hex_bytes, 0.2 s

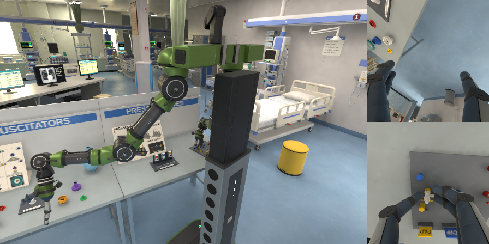R 156 918 1579, 0 100 0, 63 0 77, 20, tips 0 -19 145, 12 17 147, -12 19 146. L -645 730 660, -45 88 -16, 82 34 -46, 126, tips 0 75 145, 12 -73 147, -12 -73 147. Base. Camera 1717, 1 39 92, 100 -2 0

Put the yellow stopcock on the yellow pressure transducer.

800800800800800800E6A80082B8018007D97FF8007E17FF800800800800800800000800800800800800800800800800800800800
